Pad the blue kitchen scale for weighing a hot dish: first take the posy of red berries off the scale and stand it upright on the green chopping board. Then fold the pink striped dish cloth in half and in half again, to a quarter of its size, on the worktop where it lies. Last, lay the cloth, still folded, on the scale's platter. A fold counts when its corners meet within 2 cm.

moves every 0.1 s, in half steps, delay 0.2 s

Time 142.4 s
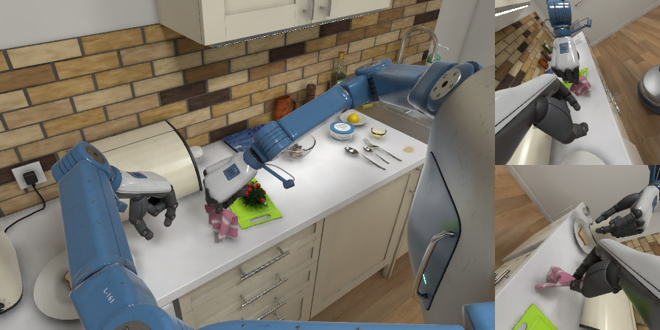C535 R478683454479591535415500447000t520556678i524575679m509564589r485562579l469560572e600610519 L439665418500600500434500425020t521463677i522404678m509438605r486443594l470445585e471609304

hold
hold
hold
hold
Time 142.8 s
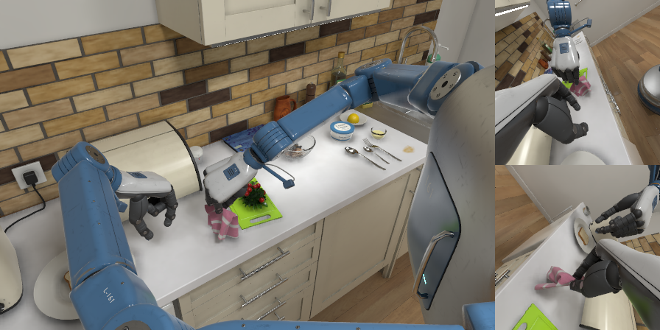C535 R478683454479591535415500447000t520556678i524575679m509564589r485562579l469560572e600610519 L439665418500600500434500425020t521463677i522404678m509438605r486443594l470445585e471609304

hold
hold
hold
hold
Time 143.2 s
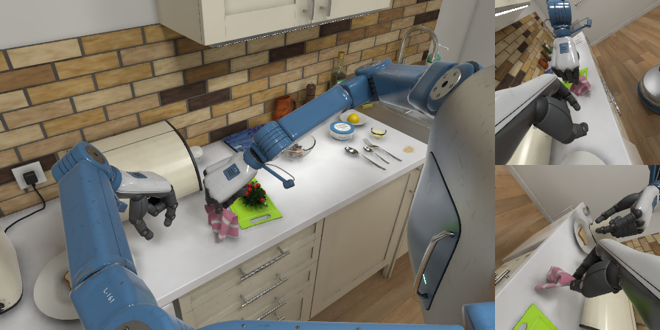C535 R478683454479591535415500447000t520556678i524575679m509564589r485562579l469560572e600610519 L439665418500600500434500425020t521463677i522404678m509438605r486443594l470445585e471609304

hold
hold
hold
hold
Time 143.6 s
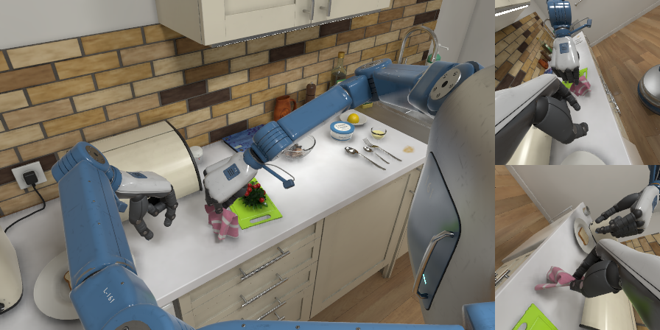C535 R478683454479591535415500447000t520556678i524575679m509564589r485562579l469560572e600610519 L439665418500600500434500425020t521463677i522404678m509438605r486443594l470445585e471609304

hold
hold
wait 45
R502476511500500497500
R500454524497500493500
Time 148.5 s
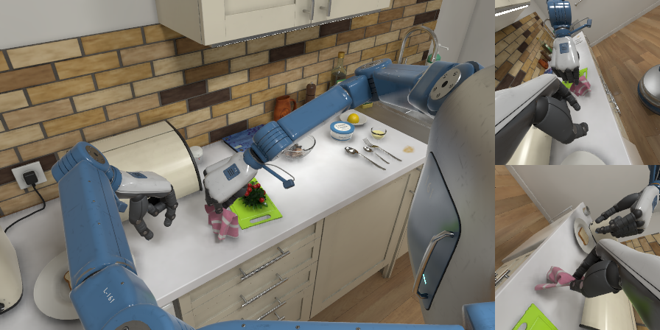C535 R478683454479591535415500447000t520556678i524575679m509564589r485562579l469560572e600610519 L439665418500600500434500425020t521463677i522404678m509438605r486443594l470445585e471609304

R498434545497502490500t503524492i503476491
R497432559496502488500t504528490i504472489
R495438580496502488500t505531487i505469486
R494448596496502488500t506535485i507465484
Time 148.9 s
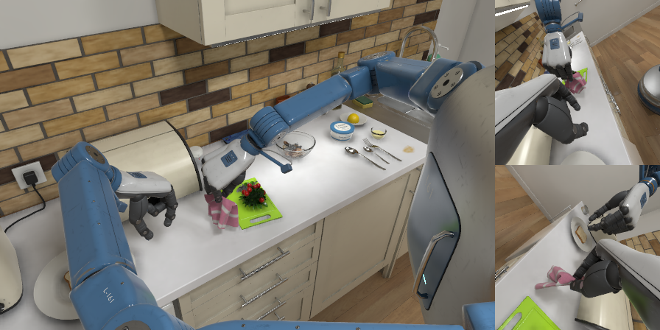C535 R478674460483593534415504447000t519556678i523575679m509564589r485562579l469560572e601604521 L439665418500600500434500425020t521463677i522404678m509438605r486443594l470445585e471609304

R493460607496504488500t506539483i507462482
R493468610496504488500t507542481i508458479
R495476611496504488500t507542481
R497480613497504490500
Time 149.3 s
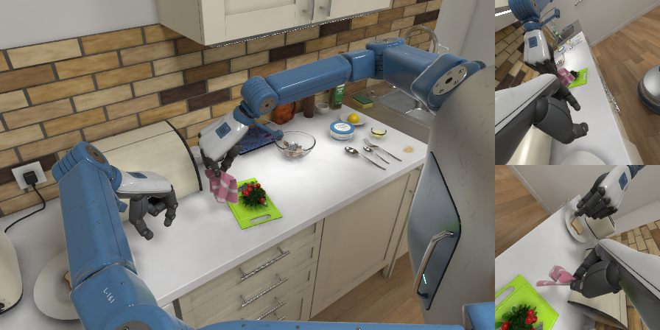C535 R476665479492595531415510448000t519557677i524575679m509564589r485562579l469560572e606594523 L439665418500600500434500425020t521463677i522404678m509438605r486443594l470445585e471609304

R501488613500502497500
R507494612502500504500
R509500612504500508500
R511504610505500511500
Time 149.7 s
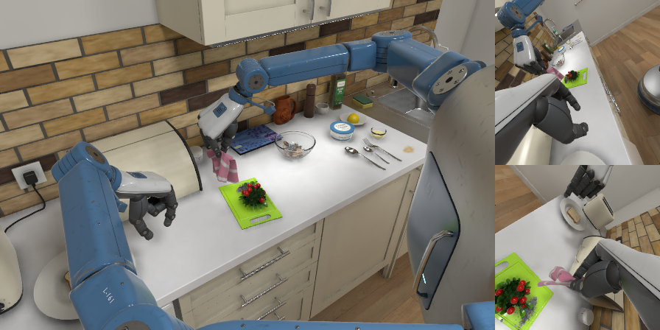C535 R476663502497596529415513448000t519557677i523574679m509564589r485562579l469560572e609589524 L439665418500600500434500425020t521463677i522404678m509438605r486443594l470445585e471609304

R511508610505500511500 L504498501501496498500
R512510611505498511500 L507498505501492498500
R512510608505498511500 L509498509503490500500
R513512610505500511500 L509496511503488500500e502500501
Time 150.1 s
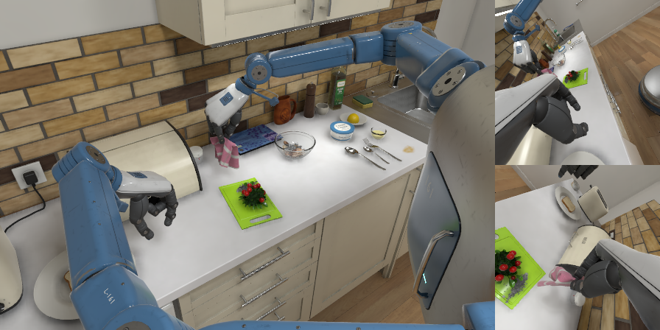C535 R477665525490595531415508448000t519557677i523575679m509564589r485562579l469560572e615583524 L440665418501600500435501424020t521463677i522404678m509438605r486443594l470445585e471609304

R513510610505500511500 L511498512504484498500
R512510611505500511500 L512496514504482498500
R512512611505498511500 L516498516506480499500
R513512610505498511500 L515496518506480499500
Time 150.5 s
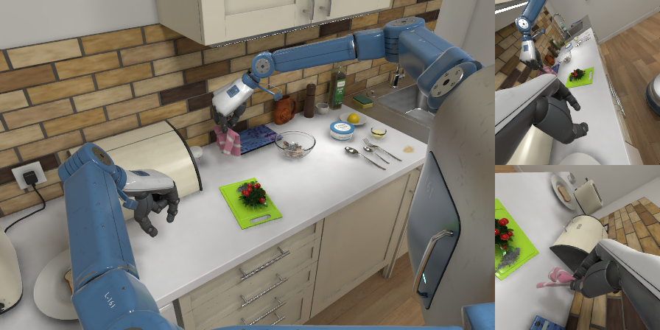C535 R479668548483593532415503447000t519557677i523575679m509564589r485562579l469560572e617580524 L441665421502600502443502418020t521463677i522404678m509438605r486443594l470445585e471610302

R517514605505500511500 L515498518507480497500
R520514600504500508500 L515498518507482497500
R525518586503500507500e471534499 L514498515507482497500
R528518571 L514496515506482499500
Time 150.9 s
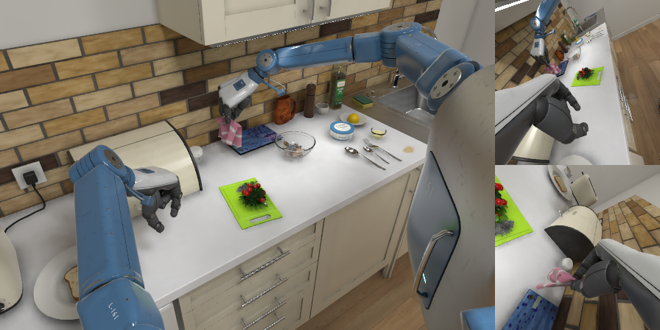C535 R480671570476591533416498446000t519557677i523574679m509564589r485562579l469560572e615584524 L444665426502600505455506411020t521463677i522404678m509438605r486443594l470445585e472612299

R532518559502500504500 L512498514504484498500
R536522552 L514498512504486498500
R540524550500502503500 L510498510504488498500
R541522546t506539483i507461481 L508496506503490500500
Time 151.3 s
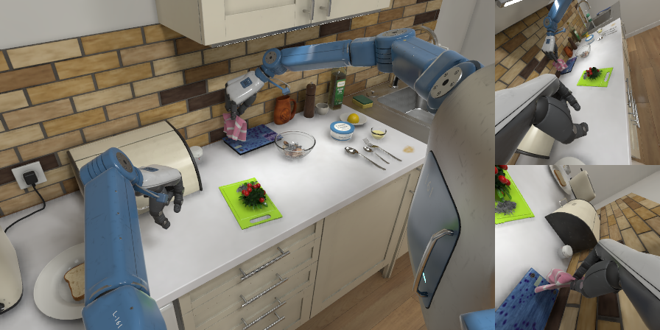C535 R485675584473591532417494445000t519557677i523574679m509564589r485562579l469560572e612588524 L446665430503600508466509406020t521463677i522404678m509438605r486443594l470445585e472615297

R541520539499502502500t507540482i508460480
R540514530t505534486i506466484m500500499
R540510526t504527490i504473489m500500498r500501498l500500499 L502498497
R541508522500500503500t504521493i504478492m500500499r500500499
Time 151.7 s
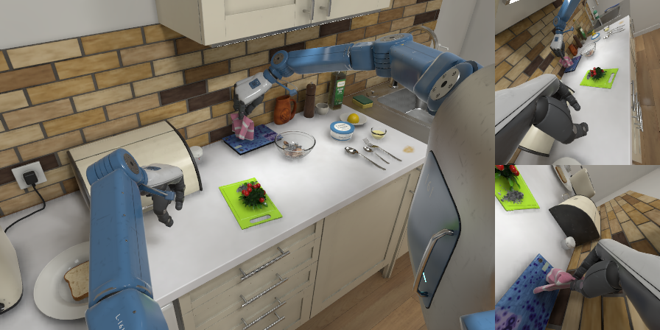C535 R492680594471590531416492446000t519557677i524575679m509564589r485562579l469560572e612592523 L447665431503599509471510405020t521463677i522404678m509438605r486443594l470445585e472616296

R541508522
R541510522m500500501l501500501
R539508520499500502500r500500501
R537508516
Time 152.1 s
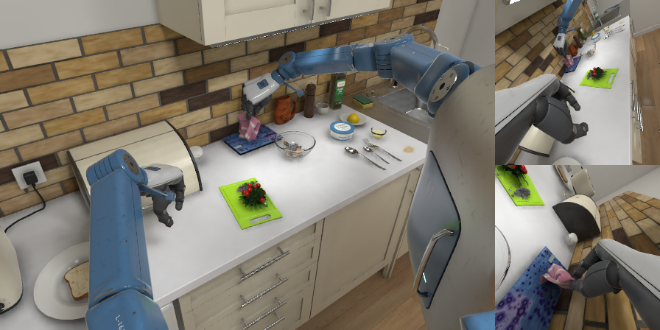C535 R500683599470590531417491445000t522555678i528574679m509564587r485562578l468560571e613592523 L447665431503599510471510405020t521463677i522404678m509438605r486443594l470445585e472616295

R524502507m500500501
R512498501
Rt501525491i499477490
R503496495t501523492i499479492
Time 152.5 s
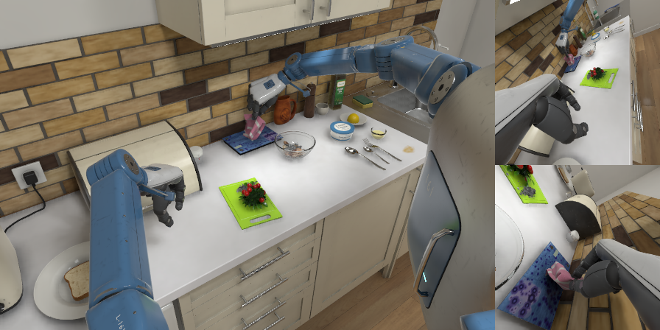C535 R505685603468590530417489445000t522555678i528573679m509564589r486562579l468560572e613593523 L447665431503599510471510405020t521463677i522404678m509438605r486443594l470445585e472616295

hold
hold
hold
hold
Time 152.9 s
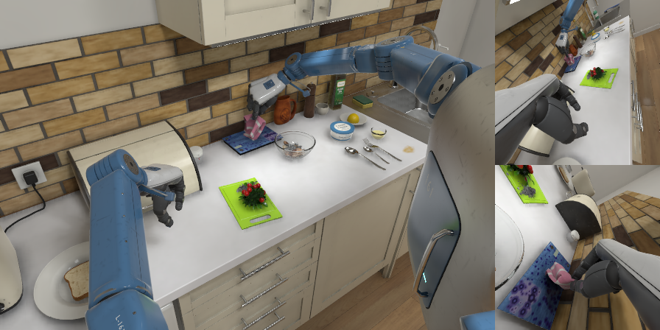C535 R505685603469590531417490445000t519556678i527573678m509564589r486562579l468560572e613594523 L447665431503599510471510405020t521463677i522404678m509438605r486443594l470445585e472616295

hold
hold
hold
hold
